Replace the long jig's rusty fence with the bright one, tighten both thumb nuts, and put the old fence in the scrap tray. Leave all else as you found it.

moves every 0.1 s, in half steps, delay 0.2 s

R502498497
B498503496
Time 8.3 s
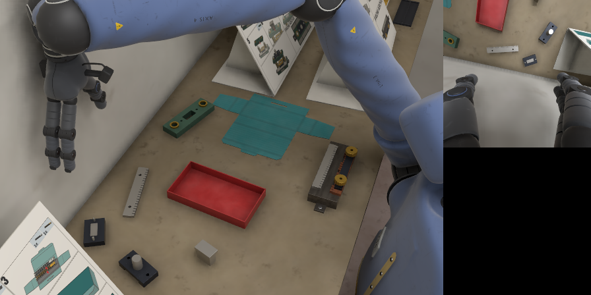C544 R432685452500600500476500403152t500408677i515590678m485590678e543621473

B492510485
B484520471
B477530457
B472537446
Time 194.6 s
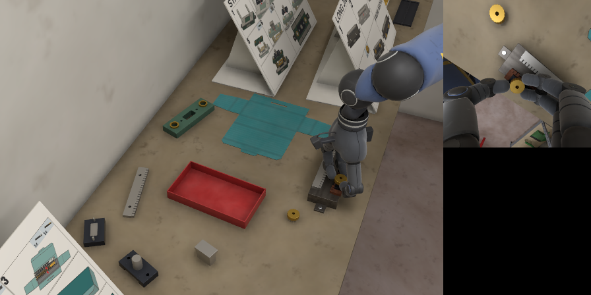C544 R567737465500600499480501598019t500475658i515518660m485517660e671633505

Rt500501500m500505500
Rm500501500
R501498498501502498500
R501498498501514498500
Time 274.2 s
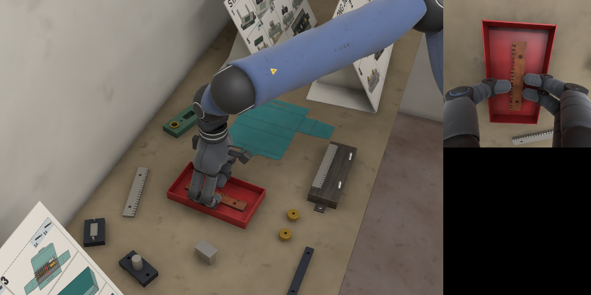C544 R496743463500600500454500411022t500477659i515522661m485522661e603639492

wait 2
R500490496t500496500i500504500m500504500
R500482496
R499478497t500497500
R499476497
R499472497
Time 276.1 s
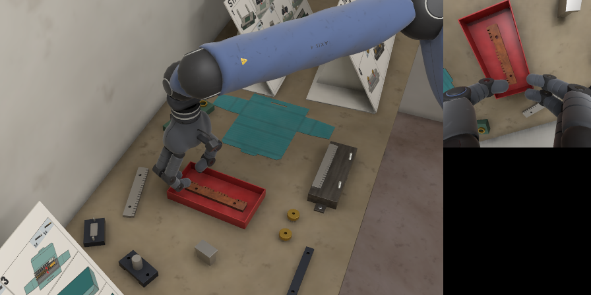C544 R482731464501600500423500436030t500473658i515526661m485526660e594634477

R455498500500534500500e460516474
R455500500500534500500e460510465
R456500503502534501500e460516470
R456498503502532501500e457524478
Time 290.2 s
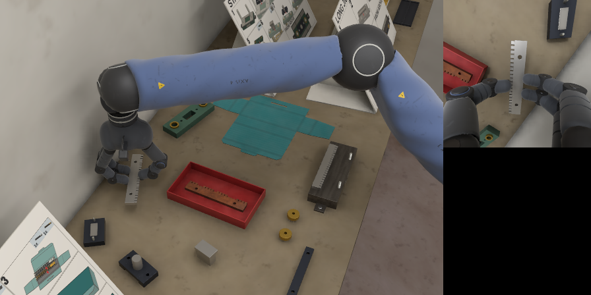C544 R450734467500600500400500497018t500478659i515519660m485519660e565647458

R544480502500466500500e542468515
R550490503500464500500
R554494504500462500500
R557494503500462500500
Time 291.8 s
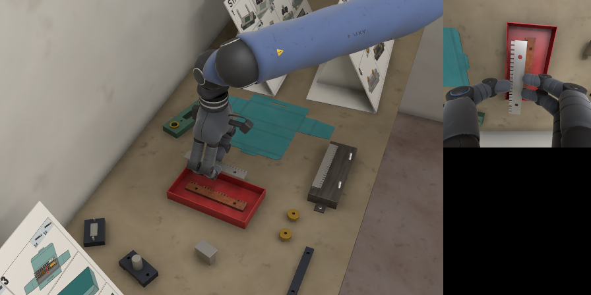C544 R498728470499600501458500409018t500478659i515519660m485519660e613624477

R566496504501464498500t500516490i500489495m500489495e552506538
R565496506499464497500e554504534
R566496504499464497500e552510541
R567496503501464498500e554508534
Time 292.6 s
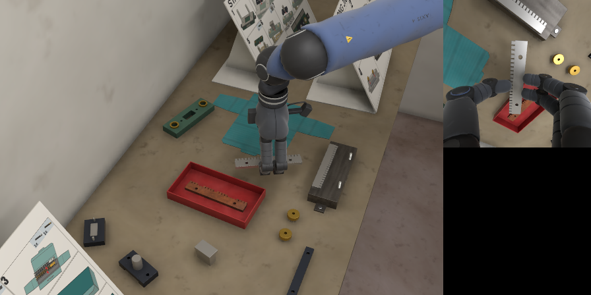C544 R528728473499600501514501401018t500479659i515519661m485519661e639625492

R558496506500464500500e554506516
R557494503501464498500e553500506
R557496501499464497500e552500505
R556496502499464497500
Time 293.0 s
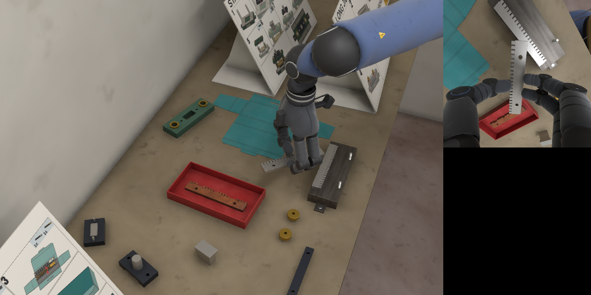C544 R542728475498600500542501409018t500479659i515519661m485519661e653627497

R553496503501464498500e546516520
R551496502500464500500e542530534
R550500503500464500500
R547498501501466498500
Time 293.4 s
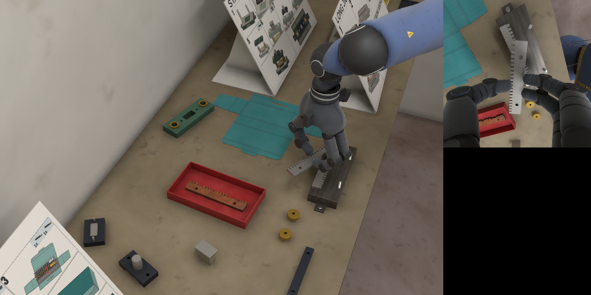C544 R554728475499600500566501425018t500479659i515519661m485519661e664628499

R543496499501470498500
R538496500501474498500
R537500502499478497500
R526510500499482497500
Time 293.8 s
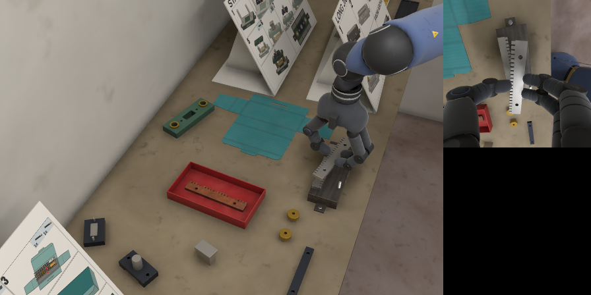C544 R565728476499600500583501444018t500479659i515519661m485519661e674631502

R517518499500486500500
R508522498500488500500
R504518498500492500500e502508508
R500510496
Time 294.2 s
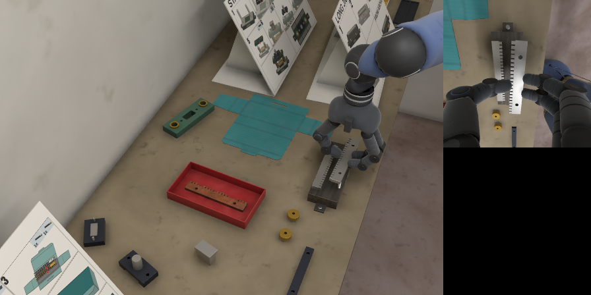C544 R571731477499600499590500457018t500479659i515519661m485519661e680634504

hold
hold
hold
R500498500
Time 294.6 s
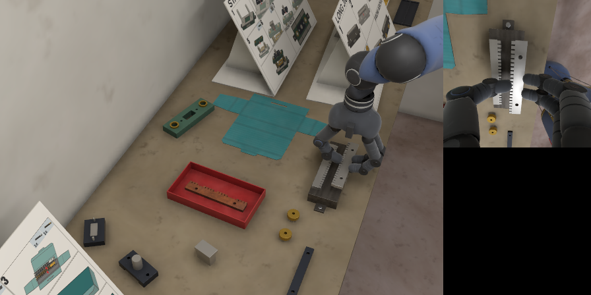C544 R571734477499600499592500460018t500479659i515519661m485519661e679634505

R499498502500498500500
R500500500
hold
R499498497
hold
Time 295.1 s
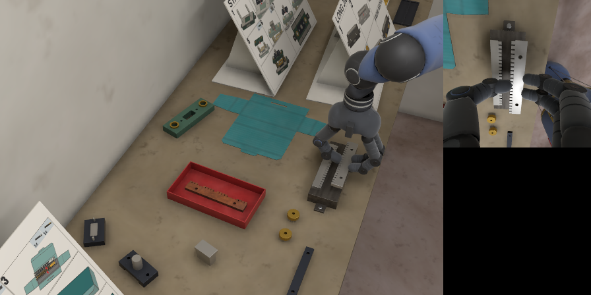C544 R571734477500600499592500461018t500479659i515519661m485519661e679635505

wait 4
R501498498
R501500498
R500500496
hold
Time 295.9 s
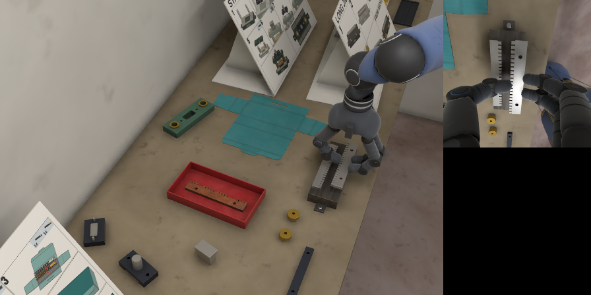C544 R571735477499600499592500461018t500479659i515519661m485519661e679635505

R499498497
R500500500
R501502498
R501502498
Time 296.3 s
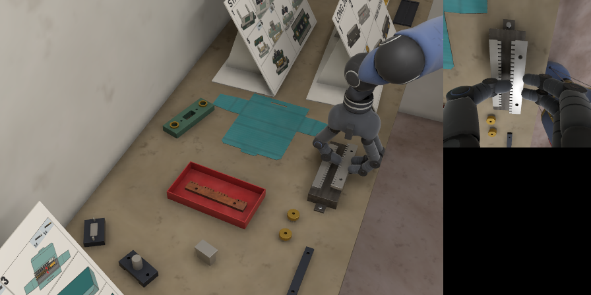C544 R571735477499600499592500461018t500479659i515519661m485519661e679635506

R501500498
R501500498
R501500498
R501502498
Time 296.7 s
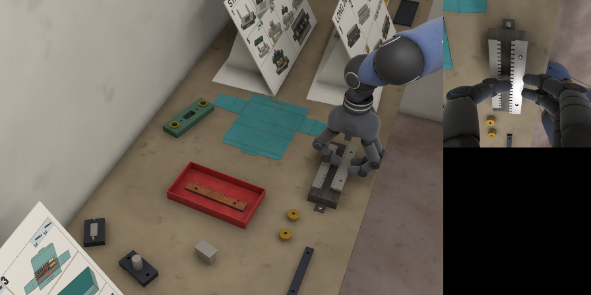C544 R571736477499600499592500461018t500479659i515519661m485519661e679636506

R501502498
R501502498
R501502498
R501502498
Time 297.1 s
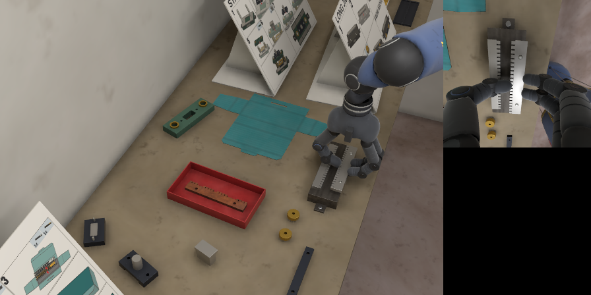C544 R571737477499600499592500461018t500479659i515519661m485519661e679636507

R499500497
R499500497
R499502497
R499502497
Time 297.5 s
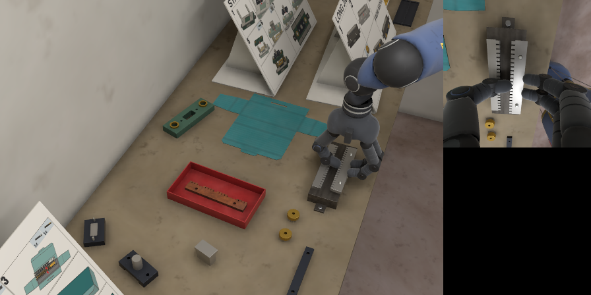C544 R571738477499600499592500461018t500479659i515519661m485519661e678636507

R499500497
R499500497
R499500497
R499500497
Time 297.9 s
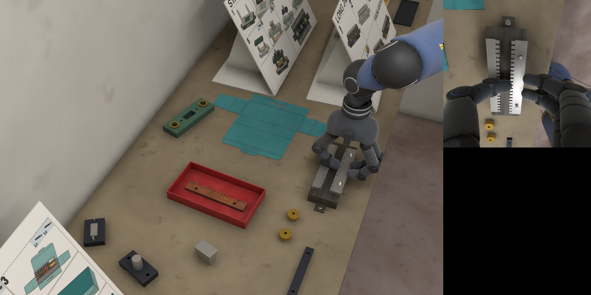C544 R571739477500600499592500461018t500479659i515519661m485519661e678637508

R499500497
R499500497
hold
R499496497
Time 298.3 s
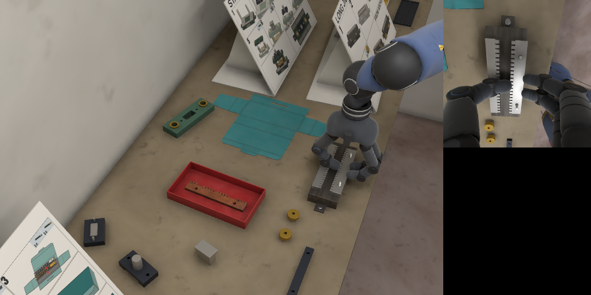C544 R571740477500600499592500461018t500479659i515519661m485519661e678637508

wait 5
R499498497t500513492i500489495m500490495
Rt500506497i500495498m500496498
Rt500499500i500501500m500501500
Rt500498500i500502500m500502500
Rt500496500i500504500m500504500
R501498498
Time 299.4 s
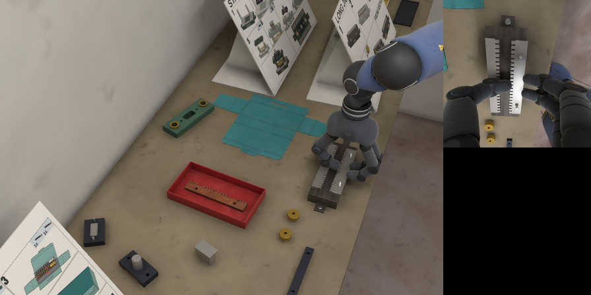C544 R571740477500600499592500461018t500479659i515519661m485519661e677637508

Rt500498500i500502500m500502500
hold
hold
hold
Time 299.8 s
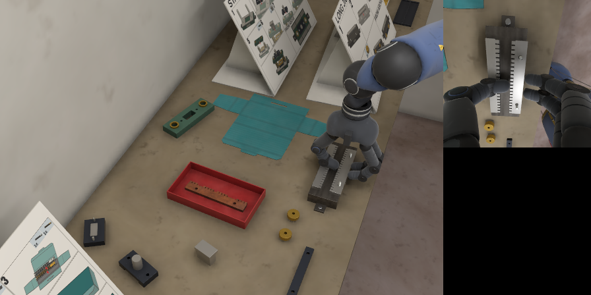C544 R571740477499600499592500461025t500475659i515523661m485523661e678637508

hold
hold
R501496498
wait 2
R500482496t500501500
R499466494m500499499
R496456491i500499499
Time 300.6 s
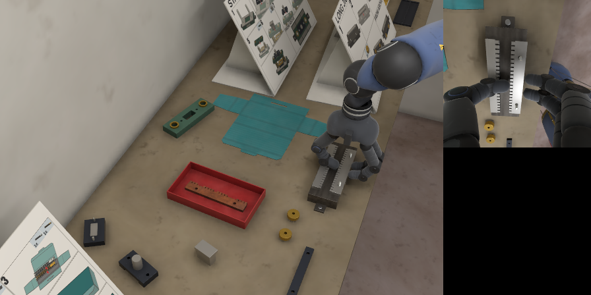C544 R571739477500600499592500461025t500475659i515523661m485523661e678637508

R493456481
R485470464e487480480
R480488447
R473500435
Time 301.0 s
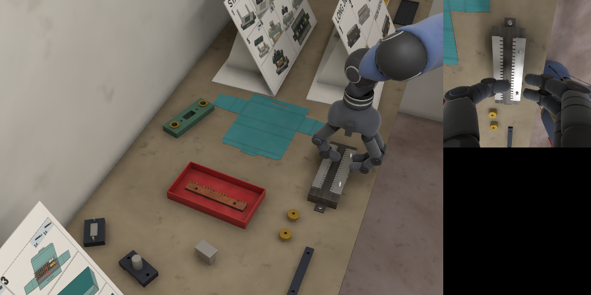C544 R570731474499600499592500461023t500476659i515522660m485522660e679634505

R469504433
R466502426500500500500e450484485
R464500422e446482480
R465498418e445486482
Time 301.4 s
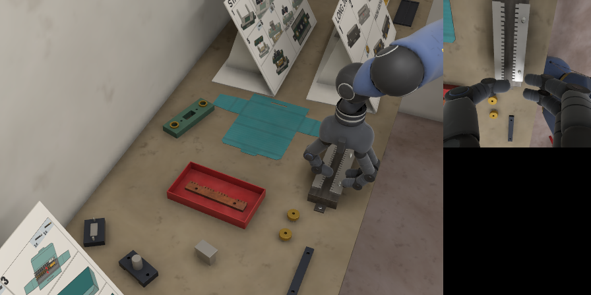C544 R564731461500600500592500461023t500476659i515522660m485522660e669630501

R465498418e444488483
R465498421e444490481
R466502419e444492481
R468504420
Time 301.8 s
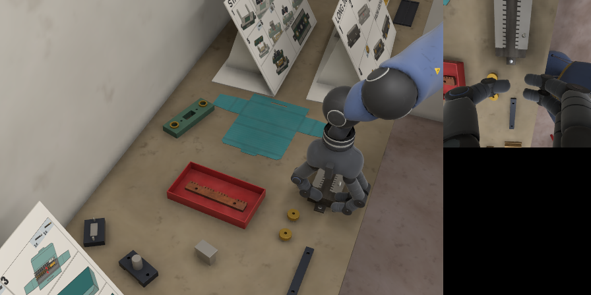C544 R556731443500600501592500461023t500476659i515522660m485522660e656625495

R468502420499502502500
R470502424
R472504428e447494476
R474510436e450496478
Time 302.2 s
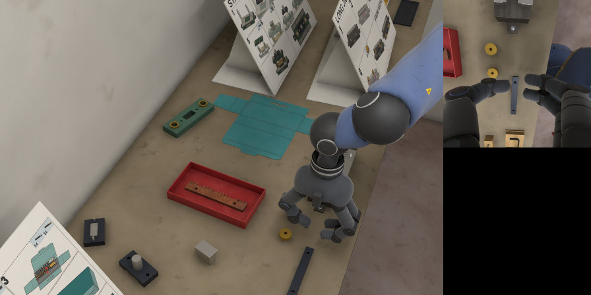C544 R548732427500600501592501460023t500476659i515522660m485522660e642622489

R478518446e450504485
R484532461e454512497
R491542477e461516506
R494540487
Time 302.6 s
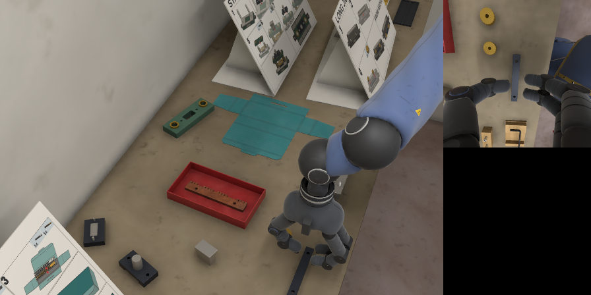C544 R543736414500600501592501460023t500476659i515522660m485522660e630621482

R495532492
R498518496500500500500
hold
hold
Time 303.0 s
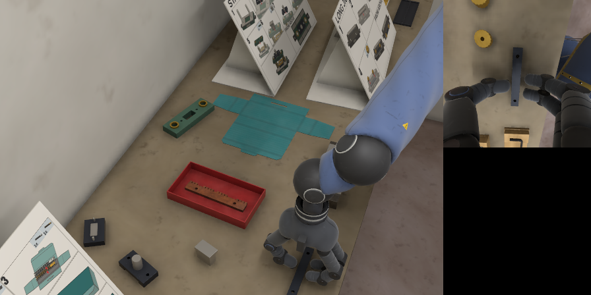C544 R541744411500600500592500460023t500476659i515522660m485522660e622623483

R501500498
R499502497t500504498i500497499m500497499
R499504497t500502500i500498500m500498500
R499506497t500505497i500496498m500496498
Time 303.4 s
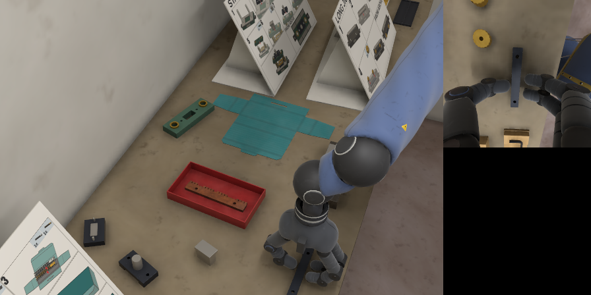C544 R541744411500600500592500460023t500476659i515522660m485522660e622624483

R500506500t500499500i500500501m500500501
R500506500497500501500t500500501
R501506498i500501501m500501501
R501506498500500500500
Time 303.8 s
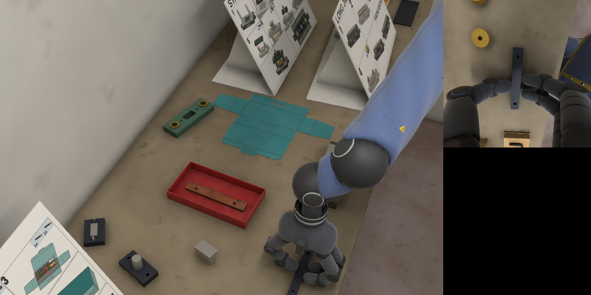C544 R541746412500600500592500460017t500479657i515519659m485519659e621624484

hold
R499498497
hold
hold
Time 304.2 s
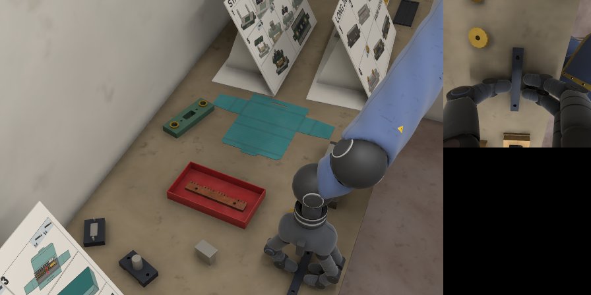C544 R541747412500600499592500460018t500479659i515520660m485520660e620625485

Rt500505500i500496500m500496500
Ri500495500m500495500
Rt500505500i500495500m500495500
Rt500499500i500495500m500495500
Rt500501498i500499499m500498499
Rt500502498i500498499
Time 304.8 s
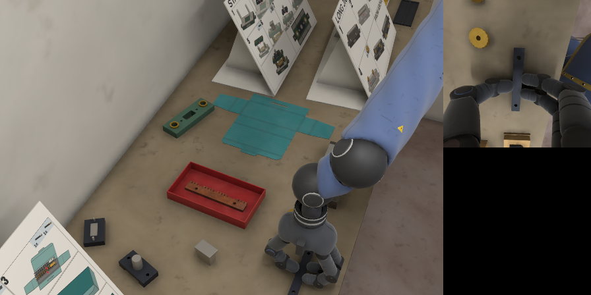C544 R541747412500600499592500460011t500483659i515516660m485516660e620625485

Rt500505498m500498499
Ri500498499
Rt500505498i500497499m500497499
Rt500505497m500496498
Rt500506497i500496498
hold
hold
Rt500507496i500495497m500495497
hold
Rt500508496i500494497m500494497
hold
Rt500509495i500493497m500493497
hold
hold
Rt500510494i500492496m500492496
hold
Rt500511494i500491496m500491496
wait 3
R501498498
hold
R499496497
R499492497
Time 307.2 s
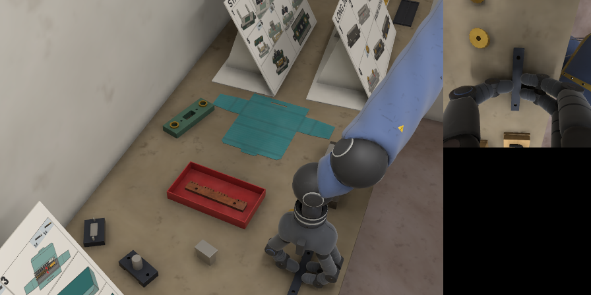C544 R541747412500600499592500460010t500482659i515515660m485515660e620625485

R499492497
R499492497
R498492499
R501492498
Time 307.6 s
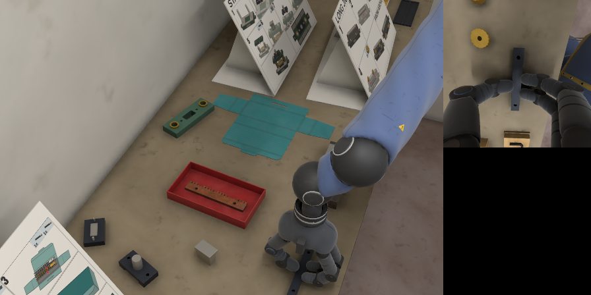C544 R541746412500600499592500460010t500482659i515515660m485515660e621625485

R501492498
R499492497
hold
hold
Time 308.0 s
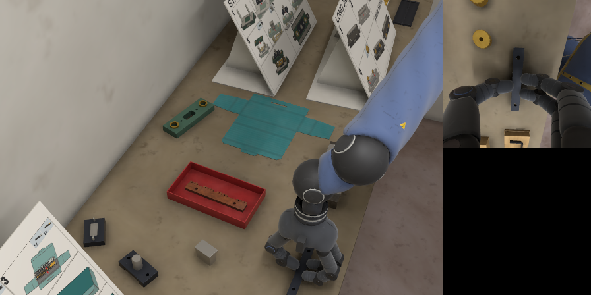C544 R541745412500600499592500460010t500482659i515515660m485515660e621625485

hold
R499484497
R499470497e519490493
R502462497e524486489
R501458498e524488492
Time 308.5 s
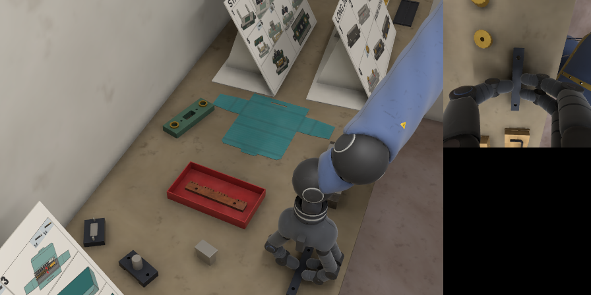C544 R541743412500600499592500460010t500482659i515515660m485515660e622624485

R502454504e529488495
R507454512e535488497
R514462526
R521476542
